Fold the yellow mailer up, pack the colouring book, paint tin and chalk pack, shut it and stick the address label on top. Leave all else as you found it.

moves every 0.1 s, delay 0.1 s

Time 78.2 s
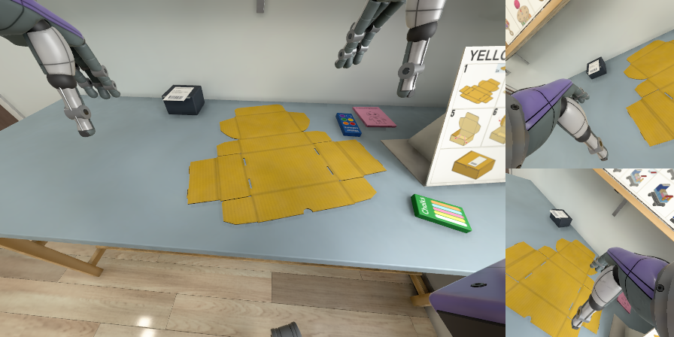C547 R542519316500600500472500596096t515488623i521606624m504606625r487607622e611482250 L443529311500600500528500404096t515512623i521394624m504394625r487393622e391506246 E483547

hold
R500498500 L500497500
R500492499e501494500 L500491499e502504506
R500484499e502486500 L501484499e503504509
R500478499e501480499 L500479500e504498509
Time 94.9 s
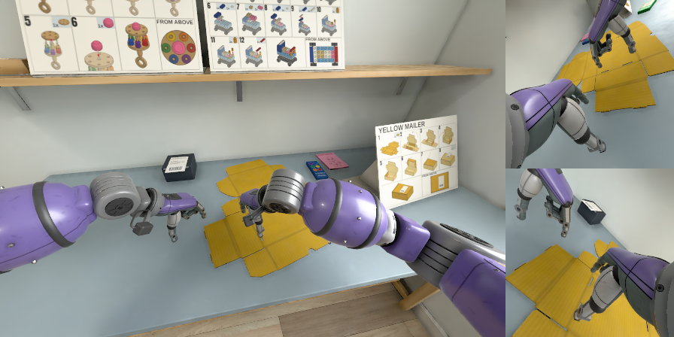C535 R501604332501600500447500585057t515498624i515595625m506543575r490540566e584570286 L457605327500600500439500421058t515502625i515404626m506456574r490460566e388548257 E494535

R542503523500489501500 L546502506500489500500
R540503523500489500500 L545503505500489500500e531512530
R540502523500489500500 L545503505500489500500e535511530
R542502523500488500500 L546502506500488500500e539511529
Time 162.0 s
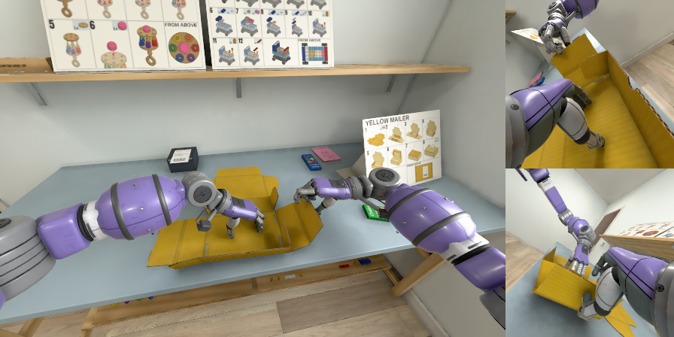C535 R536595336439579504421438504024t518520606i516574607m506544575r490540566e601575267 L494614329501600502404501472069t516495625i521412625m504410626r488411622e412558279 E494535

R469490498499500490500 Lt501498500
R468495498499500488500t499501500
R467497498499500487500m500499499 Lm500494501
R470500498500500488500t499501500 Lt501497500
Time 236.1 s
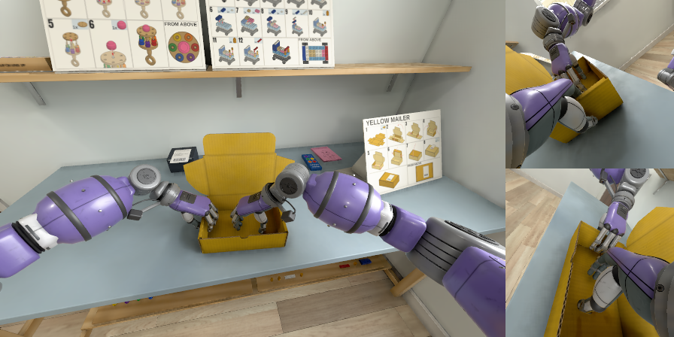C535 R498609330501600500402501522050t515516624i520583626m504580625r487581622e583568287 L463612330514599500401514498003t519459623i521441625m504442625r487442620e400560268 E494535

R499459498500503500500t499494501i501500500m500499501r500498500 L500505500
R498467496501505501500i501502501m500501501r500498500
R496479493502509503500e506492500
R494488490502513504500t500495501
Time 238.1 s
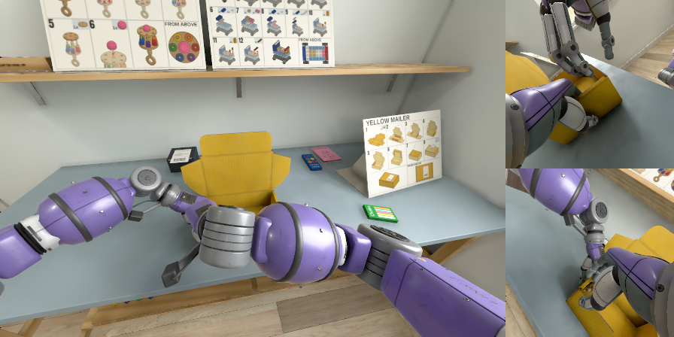C535 R469593312488598518446479582041t515519624i521575625m504575625r487576622e559577290 L463613331514599501401514498003t520459623i522441625m504442624r487442620e401561268 E494535

Lt501471485m501507497r501501500
hold
R504503502500496500500
R509509504500489500500
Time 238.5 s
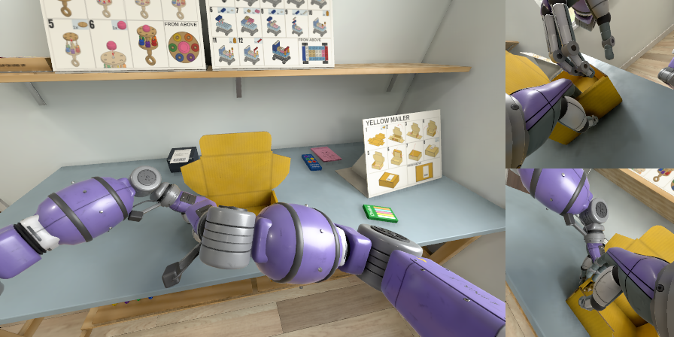C535 R469593312488598517446479581041t515519624i521575625m504575625r487576622e559577290 L463613331514599501401514498003t520459623i522441625m505442625r488442620e401561268 E494535

R510512504500489500500
R506512502500494500500
R501510500
R500507500
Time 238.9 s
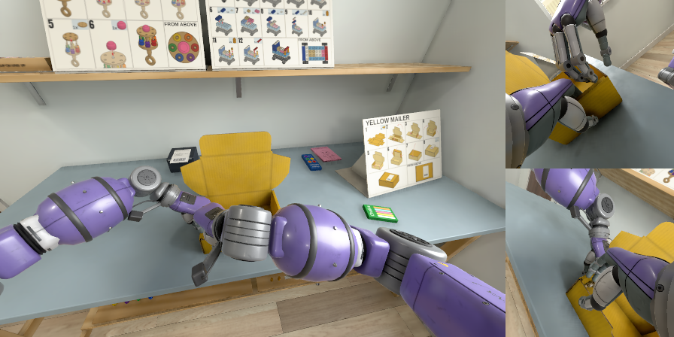C535 R472598313486598516436479574041t515519624i521575625m504575625r487576622e567577288 L463613331514599501401514498003t520459623i522441625m505442625r488442620e401561268 E494535

R500508500
R500509501
R500510501
Ri500501501
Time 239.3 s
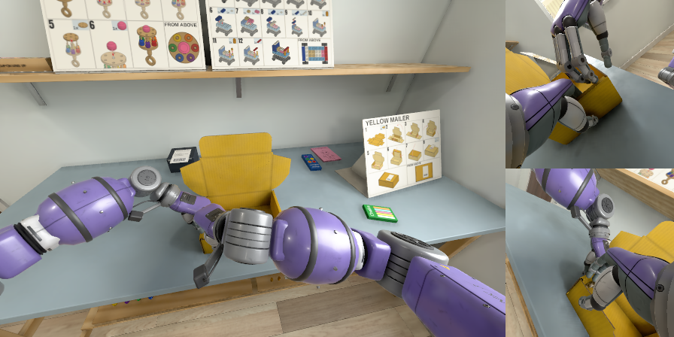C535 R472598314485597517437477574041t515519624i521574625m504575625r487576622e568578287 L463613331514599501401514498003t520459623i522441625m505442625r488442620e401561268 E494535

hold
hold
R501511500i500502501 Lt499477489i498516493m500506498
R501512500 Lt499482492i498513495m499504499
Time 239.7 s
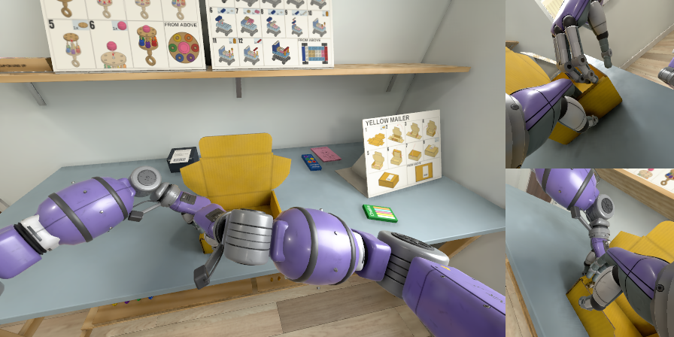C535 R472598314484597518437476574041t515519624i521574625m504575625r487576622e568578287 L463613331514599501401514498003t519459623i522441625m505442625r488442620e401561268 E494535

R501514501e500499500 Lt498485494i499511496m499503499r500500501
R501515501 Lt498488495i499510496r500499501
Ri501502501 Lt499489496i499509497m500502499
R501515501 Lt498491497m500501500r499500500
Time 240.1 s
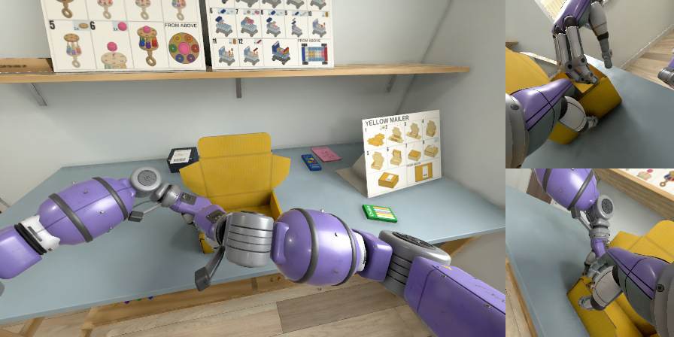C535 R472599314484597519437475573041t515519624i520575625m504575625r487576622e569578287 L463614331514599501401514498004t518460623i521441625m503442625r488442621e401561269 E494535

Li500509497
R501515502 Lt498491497
Lt499492497i500508497
Ri500500501
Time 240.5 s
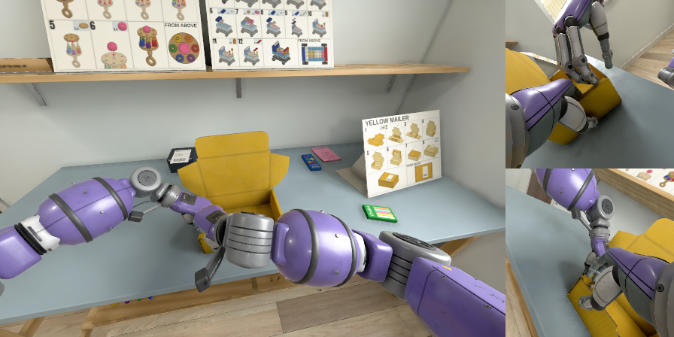C535 R471599313483597519437475573042t515519624i521576625m504575625r487576622e569578287 L463614331514599501401514498005t518461624i521441625m503442625r487442621e401561269 E494535

hold
Li500507498
Lt499490497i500508497
L500503500t499488496i499509497r500501500
Lt499491497i499507498
Ri500500501 L500502500t500497499i500502499r501500500
Lt500501500i501500500m500499500r500499500
Ri500499501 Lt500501500i501499500r500498500
Lt500502500i500498500m500498500r499498500
Li500499500
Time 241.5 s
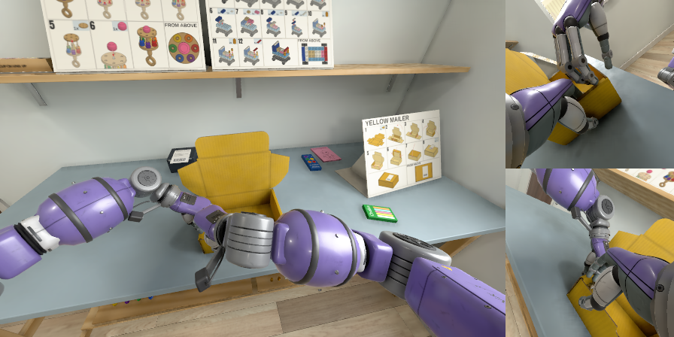C535 R471599313483597519437475573042t515519624i521576625m504575625r487576622e569578287 L463614331514599501401514498008t518463624i522439625m503441626r488441621e400561269 E494535

Lt500501500i500498500m500498500r500498500
Lt500502500i500498500m500497500r500497500
L499500502m500498500
Lt499503500i499500500m500498500
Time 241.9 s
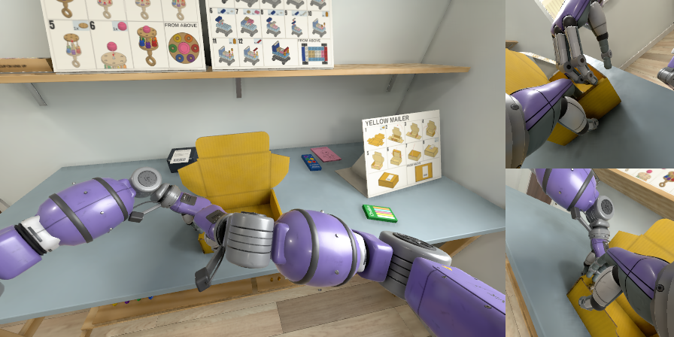C535 R471599314483597519437475573041t515519624i521576625m504575625r487576622e569578287 L463614331514599501401514498012t518464624i522437625m503438626r487439621e401561269 E494535

Lt498504501
L500501501r500499501
Lt498502500m501500500
Ri500498502 Lt499501500
hold
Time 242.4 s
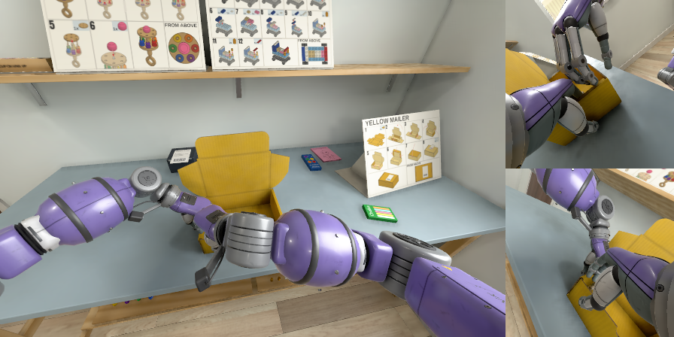C535 R471599314483597519437475573042t515519624i521576625m504575625r487576622e569578287 L463614331514599501401514498017t516469625i521437625m504436626r487436622e401561269 E494535

R502512502 Lt500503500i500498500m500498500r501498500
R506498502 L500501502
R511482502496500496500t500499500i500499500m500501500r500501500 L501500502i500498500r500498500
R522475501497498497500i500500499 Lt500503500i500497500m500497500r500497500
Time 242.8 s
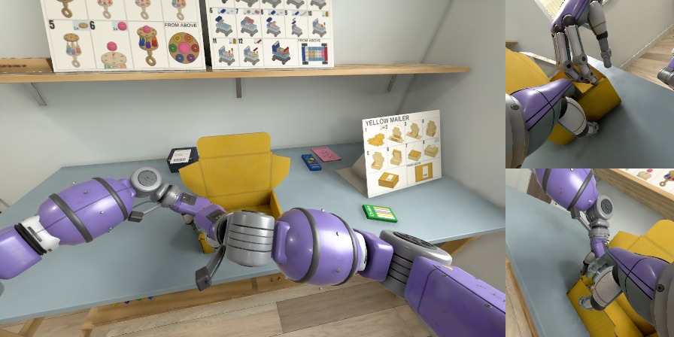C535 R473598313485597517436477574041t515519624i521575627m504575625r487576622e569577287 L463614331514599500401514498021t515471624i521436625m504435626r488435622e401561268 E494535

R535481499497497496500r501500500 L502498499
R543489500497496497500t500499500i500502499m500501500r500501500e541480493 Lt500504500i500496500m500496500r500496500
R546493501497496497500t500499500i500502499 L501499501
R548494501496496497500t500498500i500502499m500501500
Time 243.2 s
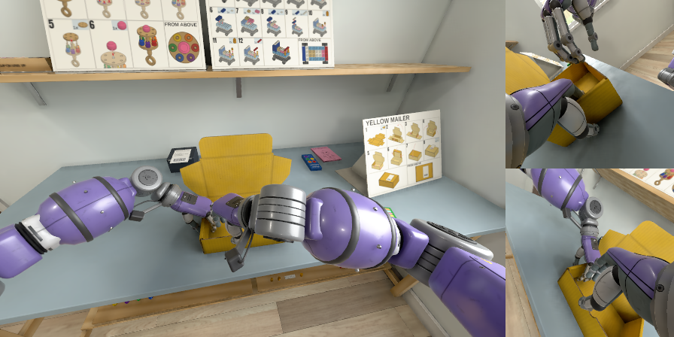C535 R487590313488598513432482572043t515518624i521575626m504576625r488577622e581570287 L464613330514599500401514498028t515474624i521432625m504432626r488431622e401561268 E494535

R550494500496495497500t500498500i500502500m500502500r500502500
R550494500497495497500
R545495500497496497500
R527497500
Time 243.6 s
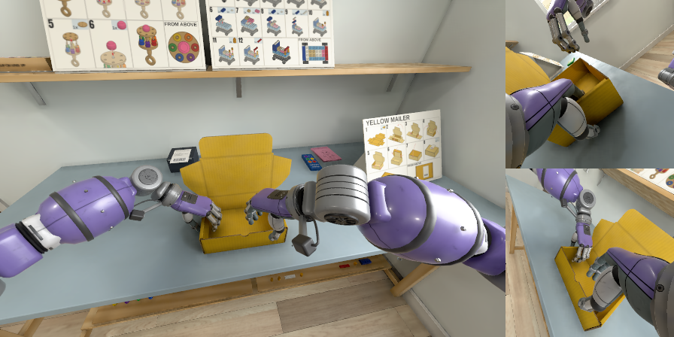C535 R509587313492599508427489567047t515516624i521578626m504578625r487579622e602560277 L464613331514599500401514498031t515476624i521430625m504430626r487430622e401560268 E494535

R510499500499499499500
R500501500
hold
hold
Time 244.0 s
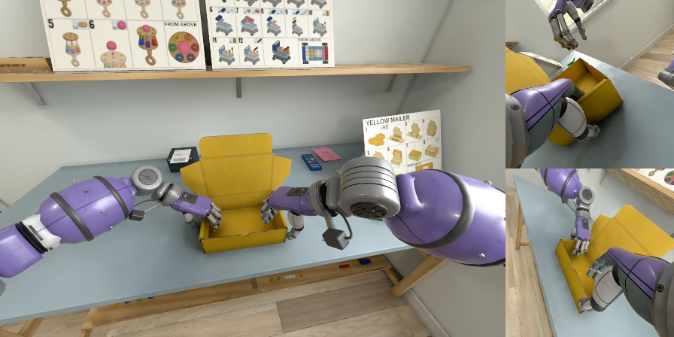C535 R516586313493600506425491566047t515516624i521578626m504578625r487579621e607557272 L464613331514599500401514498031t515476624i521430625m504430626r487430622e401560268 E494535

hold
L501500499
hold
L500500499
hold
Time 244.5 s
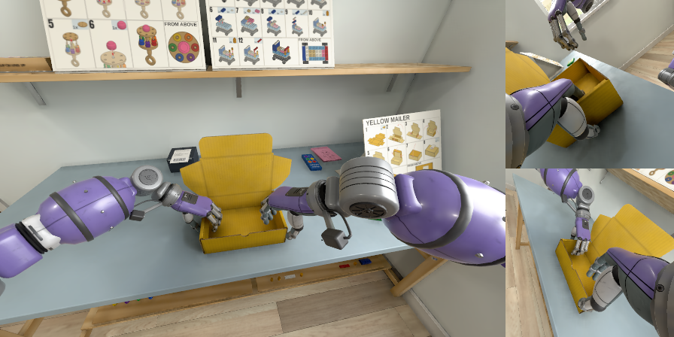C535 R516586313493600506425491566047t515516624i521578626m504578625r487579621e607557272 L464613330514599500401514498031t515476624i521430625m504430626r487430622e401560268 E494535

hold
R511505519502504502500 L500484500t500501500i500499500m500499500r500499500
R522509537505508505500 L500468500t500502500i500498500
R527511543506510506500e512497485 L500460500e494481502
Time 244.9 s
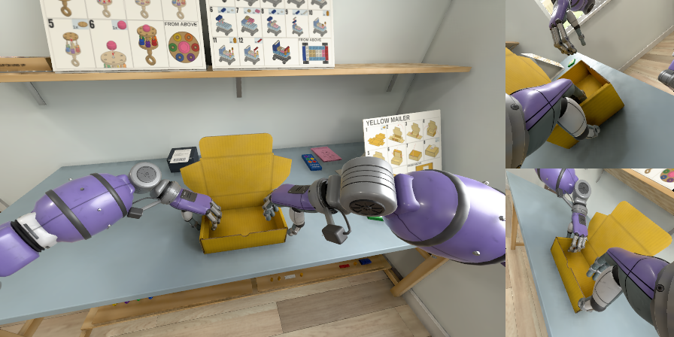C535 R519588318492599508428488569047t515516624i521578626m504578625r487579622e608557271 L464608330514599501401514498032t515476624i521430625m504429626r487429622e401560268 E494535

R524512539506509505500 L500462499t500502500m500499500r500499500e495481503
R514517525504505503500 L500462500t500501500e497483504
R505522508 L500466500e498486503
R501520501 L500479500
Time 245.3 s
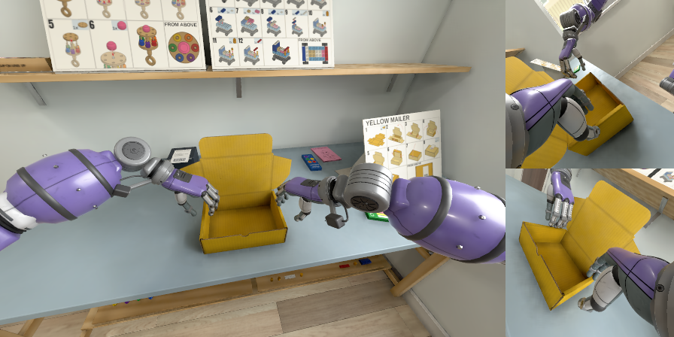C535 R526594332487598515436480574047t515516624i521578626m504578625r487579622e611557266 L464591330514599501401514498035t515478624i521428625m504428626r487428622e398552269 E494535

R500515500 L500494500
R499511499
R500509499
R501511500
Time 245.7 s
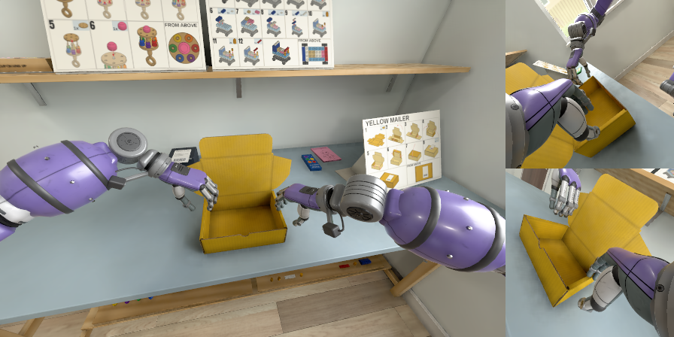C535 R526599332486598517436478574047t515516624i521578625m504578625r487579622e611559265 L464588330514599501401514498035t515478624i521428625m504428626r487428622e398550270 E494535

R501513500
Ri500501500
R501511500
R501503500
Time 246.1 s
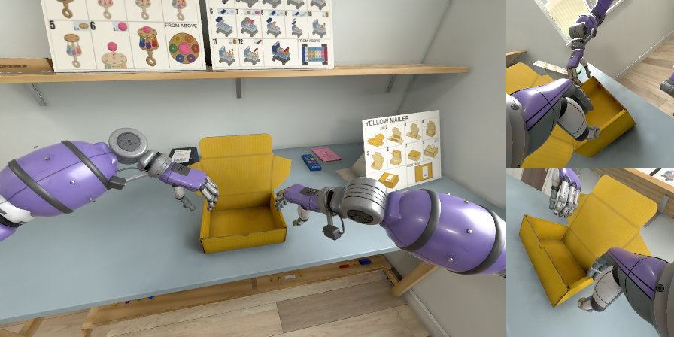C535 R526599333485597518436476573048t515516624i521578625m504578625r487579622e611560265 L464588330514599501401514498035t515478624i521428625m504428626r487428622e398550270 E494535

R501492500497501498500
R500476501i500500501
R499466500 L500499500
R500477499i500499500
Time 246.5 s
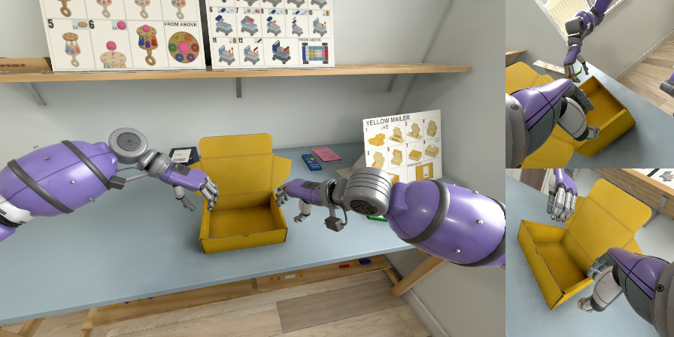C535 R526593332486598516437479574048t515516624i521579626m504578625r487579622e612558265 L464588330514599500401514498035t515478624i521428625m504428626r487428622e398550270 E494535

hold
hold
R500500500
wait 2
R500500500
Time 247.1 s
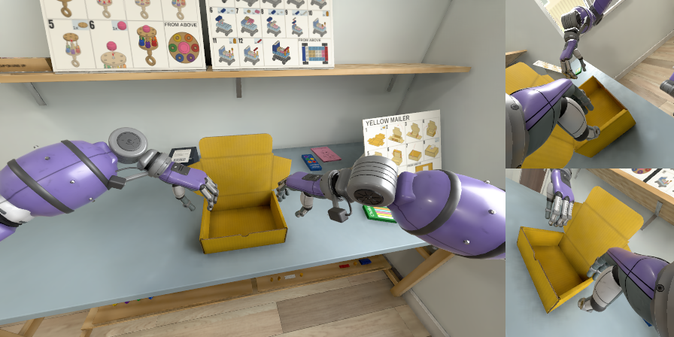C535 R526589332487598516436479574047t515516624i521578625m504578625r487579622e612556267 L464588330514599500401514498035t515478624i521428625m504428626r487428622e398550270 E494535

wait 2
L498517509500494500500
L496536516500489500500
R500500500 L497547514500491500500
L498547507500495500500
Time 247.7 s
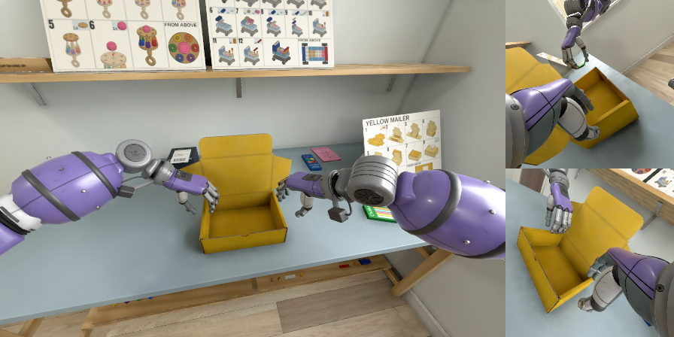C535 R526589332487598516436479574047t515516624i521578625m504578625r487579622e612556267 L463598335514599501402514488035t515478624i521428625m504428626r487428622e399553269 E494535

L496531502e502510497
L491513499
L482504498
L474502496
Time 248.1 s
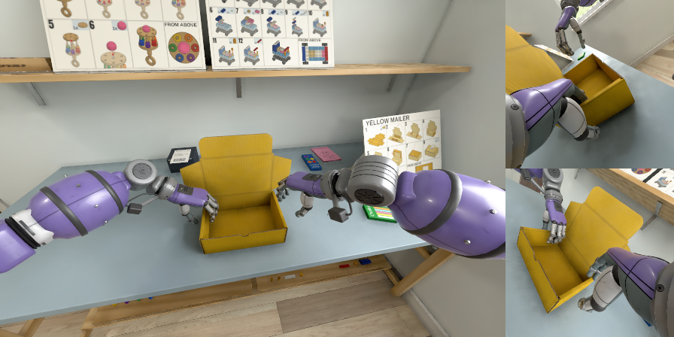C535 R526589332487598516436479574047t515516624i521578625m504578625r487579622e612556267 L460609335514599502402514485035t515478624i521428625m504428626r487428622e400558269 E494535

L467500495
L463500494
L464500494
L467500494
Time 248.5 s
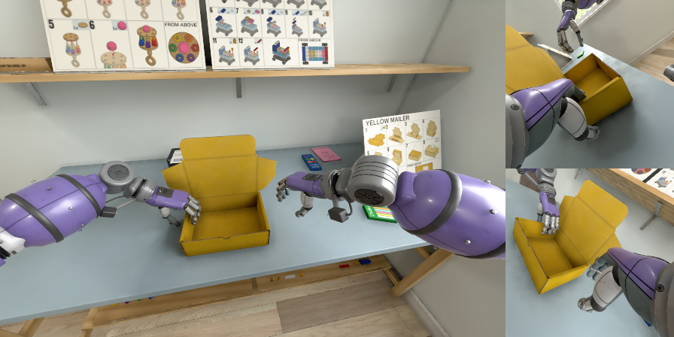C535 R526589332487598516436479574047t515516624i521578625m504578625r487579622e612556267 L445609333514599502402514485035t515478624i521428625m504428626r487428622e395558263 E494535

L473500496e492495492
L481500497e494495495
L492498499
L503493501
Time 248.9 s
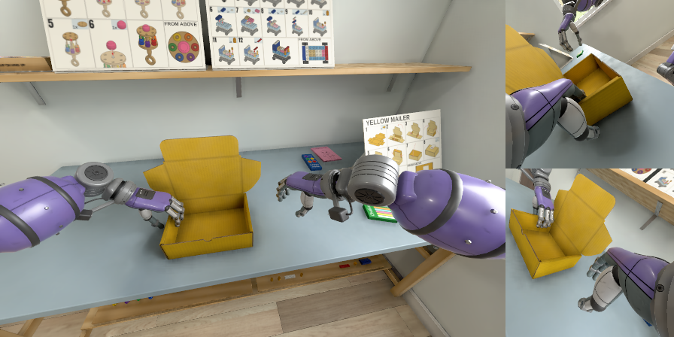C535 R526588332487598516436479574047t515516624i521578625m504578625r487579622e612556267 L435609331514599502402514485035t515478624i521428625m504428626r487428622e391556259 E494535

L506477502
L504462501
L502456500
L501458500
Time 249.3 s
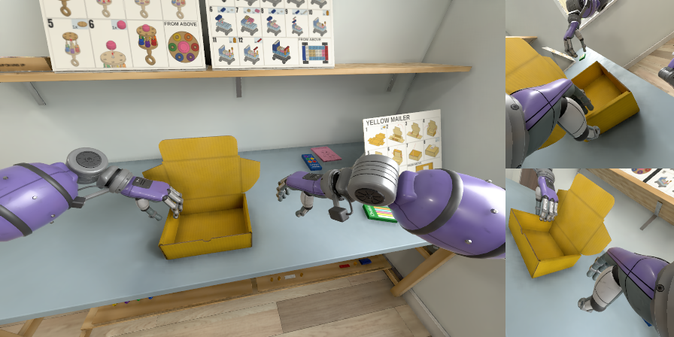C535 R526588332487598516436479574047t515516624i521578625m504578625r487579622e612556267 L437597332514599502402514485035t515478624i521428625m504428626r487428622e390553260 E494535

L500474500e497487500
L500492500
hold
hold
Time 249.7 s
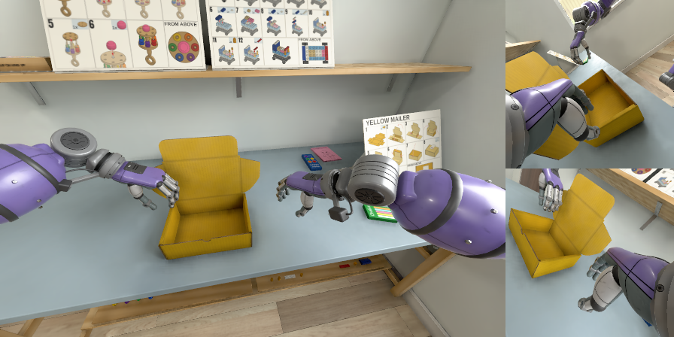C535 R526588332487598516436479574047t515516624i521578625m504578625r487579622e612556267 L437588332514599502402514485035t515478624i521428625m504428626r487428622e389547260 E494535

Li500499500
L500500500t500507501i500490500m500496500r500499500
Lt499526500i500471497m500480499r500489500
Lt499542493i500460491m500461493r500472497
Lt500543486i500458484m500456487r500454488
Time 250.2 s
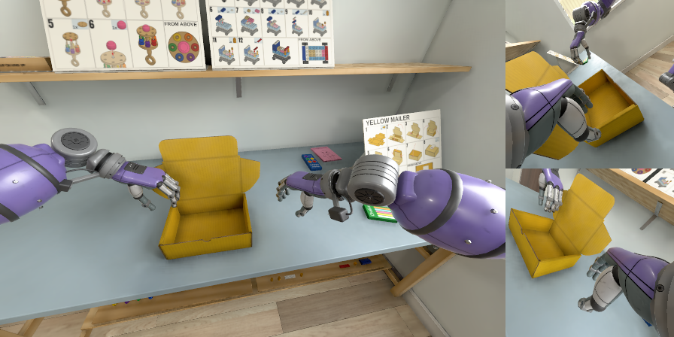C535 R526588332487598516436479574047t515516624i521578625m504578625r487579622e612556267 L437588332514599502402514485055t515488625i521415625m504421626r487425622e389548260 E494535

Lt499531484m500465485r500457484
Lt498517488i500484490r500474488
Lt501507494m500491494r500487492
Lt502503496
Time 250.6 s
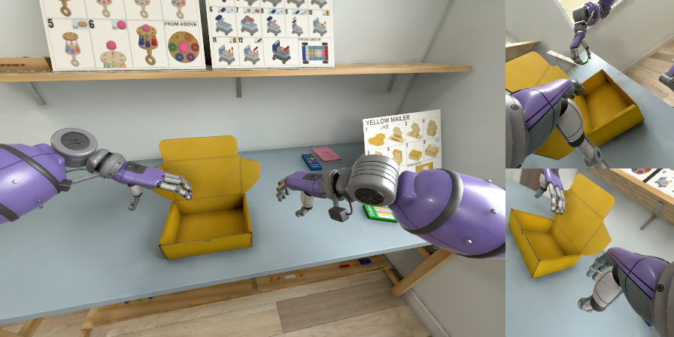C535 R526588332487598516436479574047t515516624i521578625m504578625r487579622e612556267 L437588332514599502402514485096t513533610i521373609m504374611r487374608e389548260 E494535

R500497498 L499498498t502498502i500503503m500502502r500501501
R500482489500499500500 L494488489t500495503i500503502m500501501
R499467480500498500500 L489477479500499500500t500498501i500503502m500501501r500502502
R490465475499495499500 L485474475500497500500t500496503i500502502m500502502r500504504
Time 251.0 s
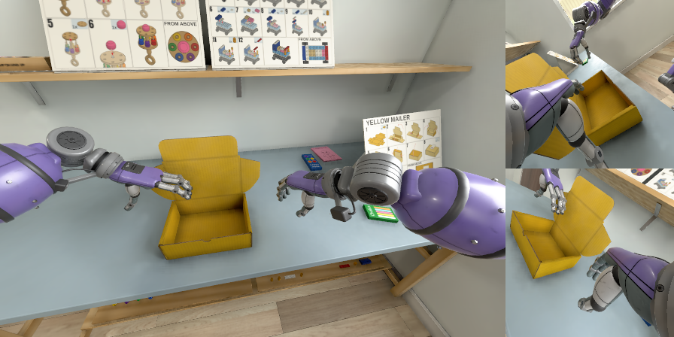C535 R526585330486598516436479574047t515516624i521578625m504578625r487579622e612554266 L436586330514599502402514485096t515534609i521373609m504372610r487372607e388547258 E494535

R479470474499491498500e494489514 L482477477500495500500t500495503i500504503m500502501r500505504
R470474475499487498500 L478483480499492500500t500501500i500501501m500501501r500502502
R465477475498485498500 L475488482498488500500t500498502i500503503m500504504r500502501
R462479474498484498500 L472492483498485500500i500501501m500502502
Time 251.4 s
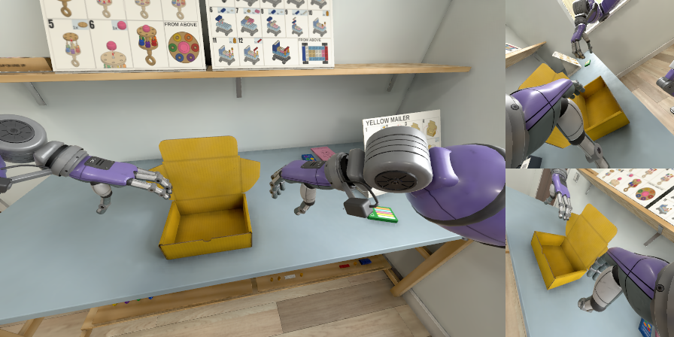C535 R519571319487598513427481566048t515516624i521578625m504578625r487579622e610550271 L428576320513599503403513478096t515530612i521376612m504374611r487376611e381542246 E494535

R461479474498484498500 L471494484499483501500t500495503i500505502r500502501
R461479475498484497500 L471496484499482501500t500501500i500502501m500502502
R461479475499484497500 L470496484498482501500t500501500i500501501m500501501r500501501
R461480476499484498500 L470496485498482500500t500495503i500504502m500503501
